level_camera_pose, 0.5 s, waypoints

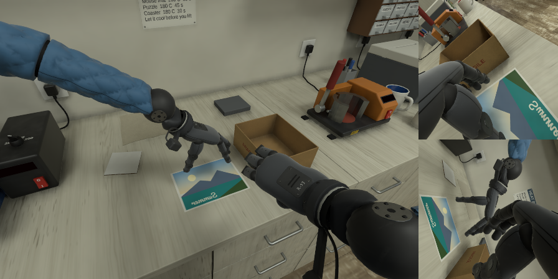R 115 338 277, 12 77 63, -74 -35 57, 50, tips 16 13 123, 27 80 124, 6 80 124, -16 81 121. L -6 429 423, 0 100 0, -92 0 -39, 96, tips 17 13 122, 29 -106 123, 6 -107 125, -18 -107 121. Camera 507, 0 63 77, 100 0 0
R529584319512577563426465557050t500500500i500500500m500500500r500500500 L499607356500600500408500461096t500500500i500500500m500500500r500500500

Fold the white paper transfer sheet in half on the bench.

R526592318500566575408470526050 L501610357500600500408500461096
